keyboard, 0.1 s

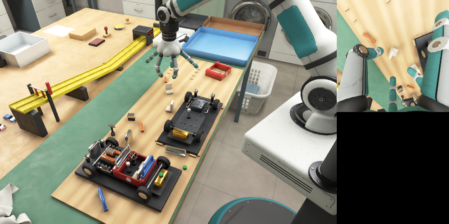R 4 603 990, 1 100 -1, -23 0 -97, 78, tips 0 -47 147, 112 -36 130, 27 38 147, -28 38 146, -113 -37 129. Base. Camera 730, 0 65 76, 100 0 0

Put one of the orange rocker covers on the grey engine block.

> a7 f3 w23
